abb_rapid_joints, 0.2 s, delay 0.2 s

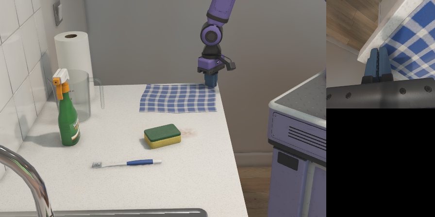R joints -39 38 0 123 1 18 34, 616 240 14, 0 1 -100, -5 100 1, 2. Camera -333 1364 671, 65 -60 -46, -69 -72 -4
MoveAbsJ [-38.9,38.0,-0.2,123.3,1.4,18.3,34.3], vmax, fine, tool0;
g_MoveTo 1.8;

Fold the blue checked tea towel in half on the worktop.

MoveAbsJ [-41.2,35.3,-0.7,121.6,1.7,22.8,35.9], vmax, fine, tool0;
g_MoveTo 0.0;
